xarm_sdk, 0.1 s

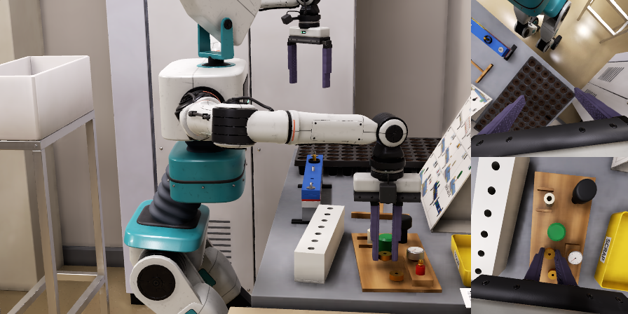R 449 -484 37, 0 0 -100, 100 -7 0, 27. L 322 355 261, 0 0 -100, -70 71 0, 128. Base. Camera 252 -1898 615, -7 96 -25, 100 7 -3
right.set_servo_cartesian([449.1, -484.4, 37.2, 179.9, -0.2, 86.0])
right.set_gripper_position(177)
left.set_servo_cartesian([322.1, 355.5, 261.3, -179.8, -0.1, -135.4])
left.set_gripper_position(850)
base.move(0.0, 0.0, 0.0)

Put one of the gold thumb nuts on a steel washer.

right.set_servo_cartesian([447.2, -475.1, 80.2, 180.0, -0.2, 86.0])
right.set_gripper_position(3)
left.set_servo_cartesian([322.0, 355.6, 261.2, -179.8, 0.0, -135.4])
base.move(0.1, 0.0, 0.0)
